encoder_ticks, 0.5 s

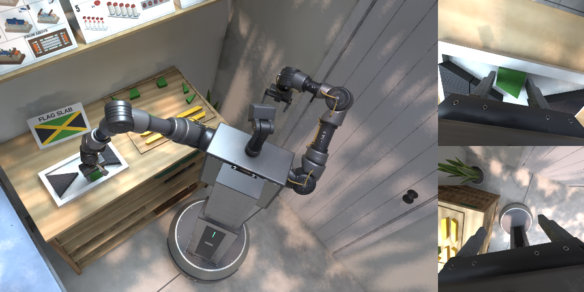R joints 139 3 -113 99 -61 45 -172, 456 -26 274, 0 0 -100, 0 -100 0, 110. L joints 39 143 -134 107 -7 21 114, -187 638 45, 0 0 -100, -88 48 0, 64. Torso joints 681. Base. Camera -751 63 1574, 54 5 -84, 35 -92 17
3627,2077,762,3170,1348,2562,87,110,2488,3674,523,3269,1964,2291,3350,64,681,0,0,2048

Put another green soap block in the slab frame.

3629,2077,762,3169,1348,2564,85,110,2436,3697,544,3278,1981,2328,3358,64,679,0,0,2048
